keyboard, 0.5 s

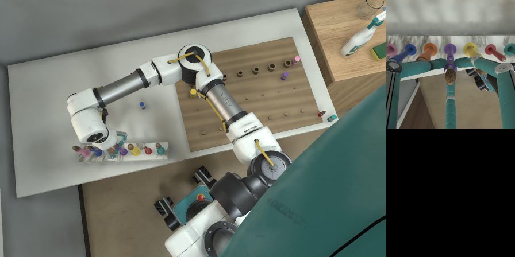R -291 1058 212, 0 100 1, 88 1 -47, 13, tips 0 -12 199, 11 7 199, -12 7 199. Base. Camera 1212, 0 97 26, 100 0 0

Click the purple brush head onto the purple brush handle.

> f14 s1 x13 index 1 1 0 middle -1 0 0
